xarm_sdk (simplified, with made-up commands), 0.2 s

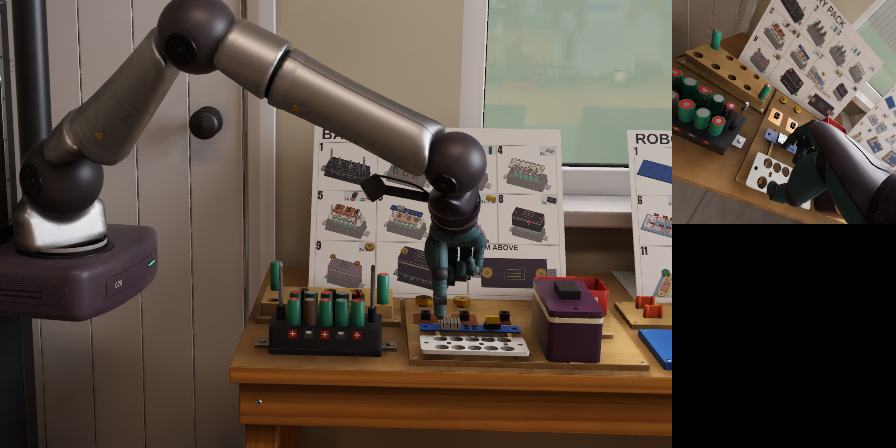R 610 -3 73, 0 0 -100, -5 100 0, 35, tips 15 13 124, 16 83 125, 6 43 74, -10 40 66, -21 39 59. Base. Camera 734 -1326 475, -20 96 -22, 98 20 1
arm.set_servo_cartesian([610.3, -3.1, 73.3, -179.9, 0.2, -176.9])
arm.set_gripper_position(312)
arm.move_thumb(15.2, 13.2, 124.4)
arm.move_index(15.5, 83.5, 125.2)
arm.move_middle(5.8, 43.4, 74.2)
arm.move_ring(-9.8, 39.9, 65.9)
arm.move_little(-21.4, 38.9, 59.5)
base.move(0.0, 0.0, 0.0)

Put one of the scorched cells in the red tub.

arm.set_servo_cartesian([556.0, -6.8, 110.5, -179.9, 0.1, -185.0])
arm.set_gripper_position(177)
arm.move_thumb(15.3, 23.5, 124.4)
arm.move_index(15.5, 71.0, 125.2)
arm.move_middle(5.9, 43.2, 74.9)
arm.move_ring(-9.9, 39.8, 65.8)
arm.move_little(-21.2, 38.9, 59.6)
base.move(-0.1, 0.0, 0.0)
